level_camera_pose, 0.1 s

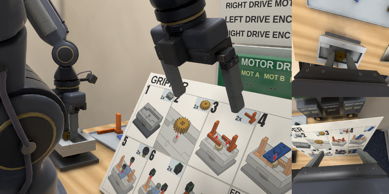R 94 108 495, 33 91 26, 61 0 -79, 110. L -211 302 864, 1 100 0, 70 -1 -71, 35. Base. Camera 379, 0 22 98, 100 -1 0
R524527374533591526561500421110 L447575466501600500570499429035 B500500500

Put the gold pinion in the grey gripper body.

L447576466500600500570499428000
